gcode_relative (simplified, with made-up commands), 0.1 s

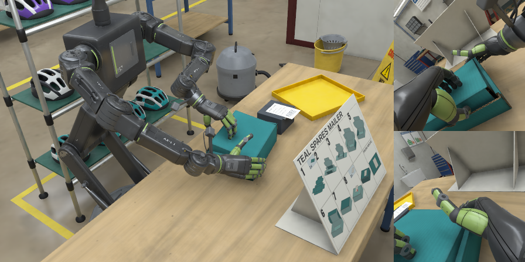R 664 -154 912, -3 87 -50, 100 4 0, 30, tips 99 60 76, 21 105 125, 4 106 125, -13 107 122, -29 104 102. L 555 -114 957, 26 0 -96, -96 1 -26, 48, tips 16 -18 124, 21 -80 126, 4 -82 125, -13 -78 121, -27 -79 109. Base. Camera 1047 -1194 1768, -40 73 -55, 90 44 -7

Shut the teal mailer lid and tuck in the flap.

T1 G91 G1 X0.0 Y0.0 Z0.0 A0.0 B0.0 C0.0 S30.6
T1 M100 (thumb) -1.0 0.1 1.0
T2 G91 G1 X-0.4 Y0.0 Z-2.6 A-0.3 B3.0 C0.1 S39.6
T2 M100 (thumb) 0.1 -1.2 -0.2
T2 M100 (index) 0.0 1.8 0.0
